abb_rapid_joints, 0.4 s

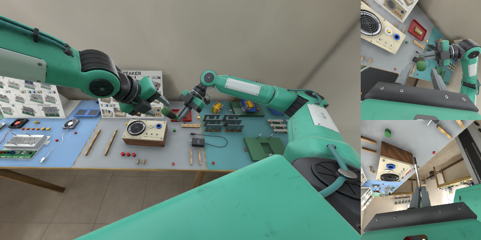R joints 67 58 -69 113 125 -69 -64, 475 -148 205, -26 74 -62, -94 -34 -1, 5. L joints 146 15 -129 124 121 -18 86, 445 -64 321, 23 -54 -81, -8 -84 54, 55. Torso joints 625. Base. Head -20 49. Camera 128 -28 612, 62 -23 -75, -34 -94 0
T_ROB_R: MoveAbsJ [67.4,58.1,-69.2,112.8,124.7,-68.8,-64.5], vmax, fine, tool0;
T_ROB_R: g_MoveTo 5.0;
T_ROB_L: MoveAbsJ [146.4,14.9,-128.6,124.4,120.8,-17.7,85.7], vmax, fine, tool0;
T_ROB_L: g_MoveTo 54.8;
Set_torso [625.5];
Set_base [0.0,0.0,0.0];
Set_head [-20.1,48.7];

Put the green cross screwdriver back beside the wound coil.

T_ROB_R: MoveAbsJ [67.3,58.2,-69.2,112.7,124.8,-68.8,-64.7], vmax, fine, tool0;
T_ROB_R: g_MoveTo 0.0;
T_ROB_L: MoveAbsJ [146.4,15.0,-128.8,124.5,120.5,-17.3,85.2], vmax, fine, tool0;
T_ROB_L: g_MoveTo 29.8;
Set_torso [626.4];
Set_head [-20.2,48.7];
